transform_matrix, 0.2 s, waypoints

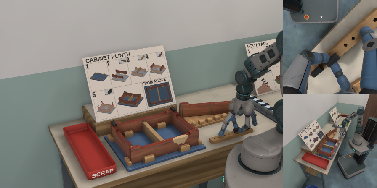R 153 -303 25, 1 -2 -100, 69 -72 3, 9, tips 0 -14 156, 97 0 156, 0 14 156, -97 0 155. Base. Camera 140 1167 885, 28 -85 -44, -95 -31 -1
matrix: 0.721 0.693 0.013 0.153 0.693 -0.721 -0.023 -0.303 -0.006 0.026 -1.000 0.025; gripper: 0.009; thumb: 0.000 -0.014 0.156; index: 0.097 0.000 0.156; middle: 0.000 0.014 0.156; ring: -0.097 0.000 0.155
base: 0.000 0.000 0.000

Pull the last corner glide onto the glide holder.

matrix: 0.719 0.695 0.009 0.153 0.695 -0.719 -0.018 -0.303 -0.006 0.019 -1.000 0.023; gripper: 0.000; thumb: 0.000 0.007 0.143; index: 0.098 0.000 0.156; middle: 0.000 -0.023 0.126; ring: -0.098 0.000 0.156
base: 0.001 0.000 0.000
